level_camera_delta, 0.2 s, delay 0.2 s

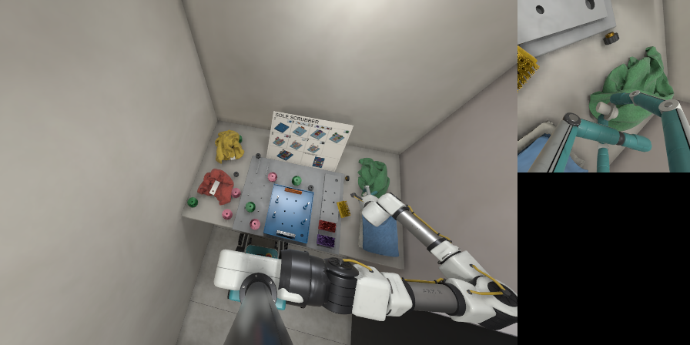R 554 1049 334, 32 78 53, 80 -52 28, 47, tips 0 54 154, 15 8 199, -17 9 200. Base. Camera 1918, -1 91 40, 100 1 0

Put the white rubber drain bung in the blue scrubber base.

R482492517519524526486t500499500i491499498m508499498 B500500500
